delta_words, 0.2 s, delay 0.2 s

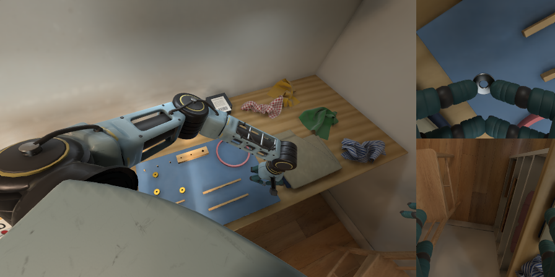R 540 427 5, 0 100 1, -52 -1 85, 112, tips 19 -66 131, 19 66 131, -19 66 131, -19 -66 131. L 224 639 208, 0 100 0, -99 0 17, 9, tips 19 11 110, 19 -14 109, -19 -7 108, -19 6 108. Base. Head 29 57. Camera 709, 0 84 54, 100 0 0

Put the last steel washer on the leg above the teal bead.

R tipaway 0i500500500m500500500r500500500 L right 1 up 20 tipaway 0 close 9t500497498i500505497m500502499r500498499 B500500500 E500499
